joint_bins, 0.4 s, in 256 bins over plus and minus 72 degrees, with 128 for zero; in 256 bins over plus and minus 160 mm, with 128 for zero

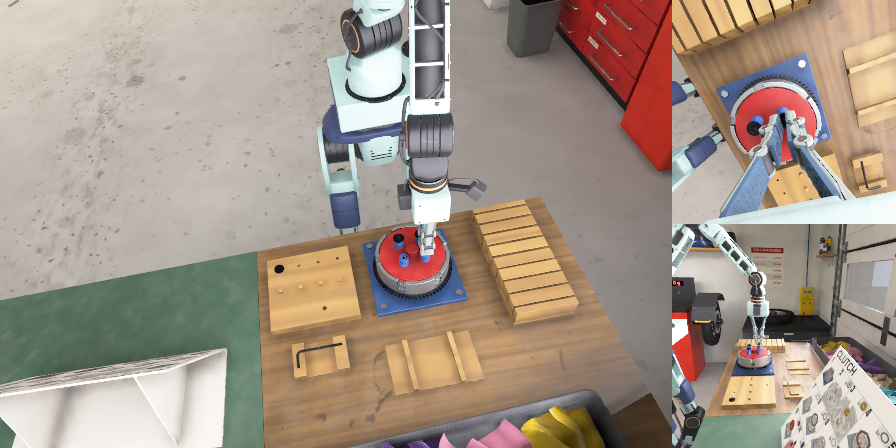R joints -22 29 -24 111 17 43 -98, 485 15 131, 0 0 -100, 100 -8 0, 8. Torso joints 430. Base. Camera 1024 -134 903, -63 -2 -77, 13 98 -13

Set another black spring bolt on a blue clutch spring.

129 130 129 128 129 126 127 0 128 128 128 128
